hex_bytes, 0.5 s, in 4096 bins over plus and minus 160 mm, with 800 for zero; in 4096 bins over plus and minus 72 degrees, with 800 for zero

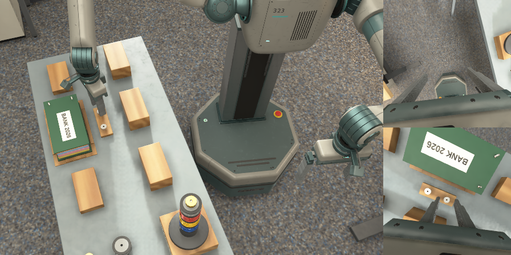R -294 1137 817, 0 100 0, -58 0 81, 46. L 400 960 472, 0 100 0, -99 0 -12, 128. Base. Camera 1986, 3 84 54, 100 -4 0

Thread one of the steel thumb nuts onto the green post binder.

80B7EE8D0800800800BFF800800800800800800000800800800
